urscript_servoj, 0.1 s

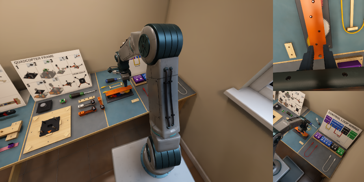R joints 8 25 17 105 -9 51 102, 545 46 103, 1 0 -100, 100 3 1, 19. Torso joints 433. Base. Camera -2 127 642, 63 -20 -75, -29 -96 0
servoj([0.1406, 0.4297, 0.2984, 1.8318, -0.1648, 0.8907, 1.7764])
rq_move(211)
set_torso([0.433])
set_base([0.000, 0.000, 0.0000])

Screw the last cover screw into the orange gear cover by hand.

servoj([0.1897, 0.4439, 0.4023, 1.8321, -0.2263, 0.8980, 1.3642])
